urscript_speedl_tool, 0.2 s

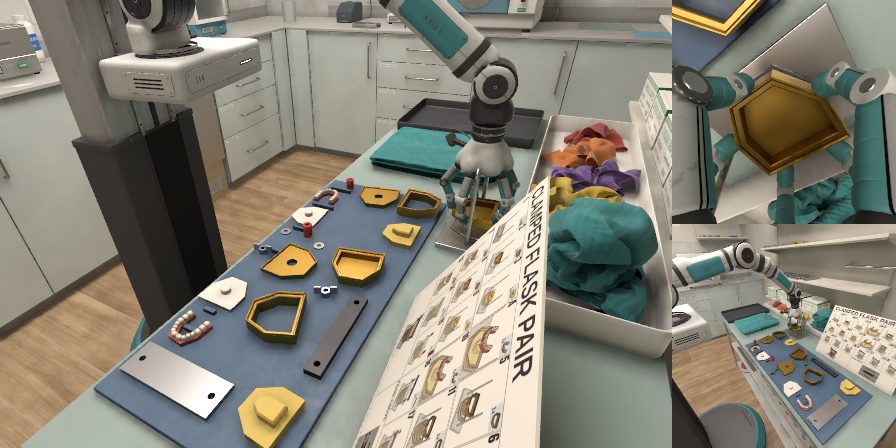R 278 432 715, 3 100 -2, 88 -3 -47, 86, tips 0 -52 146, 48 -17 146, 28 42 146, -28 42 146, -47 -17 146. Base. Camera 496, -2 54 84, 100 4 0

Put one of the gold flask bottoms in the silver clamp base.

speedl(in_tool([0.002, 0.001, -0.001, 0.00, 0.01, 0.03]), a=5)
rq_move(141)
set_thumb([0.000, 0.000, 0.000])
set_index([0.000, 0.000, 0.000])
set_middle([0.000, 0.000, 0.000])
set_ring([0.000, 0.000, 0.000])
set_little([0.000, 0.000, 0.000])
set_base([0.000, 0.000, 0.00])
